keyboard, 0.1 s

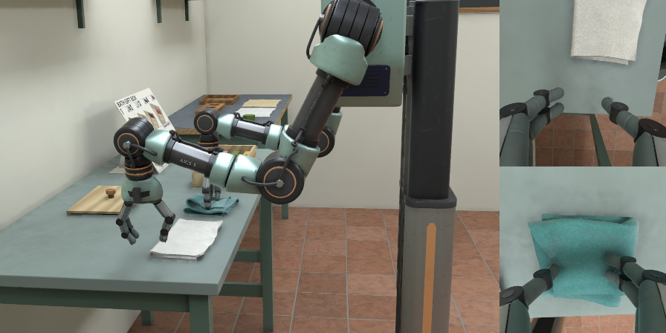R -127 533 1757, 0 100 0, 14 0 99, 61, tips 0 -39 146, 12 38 147, -12 38 147. L -238 478 1312, 3 98 17, 99 -1 -14, 50, tips 0 34 146, 12 -33 147, -12 -33 147. Base. Camera 563, -1 24 97, 100 2 0

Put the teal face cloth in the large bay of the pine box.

R> f1 L> x1
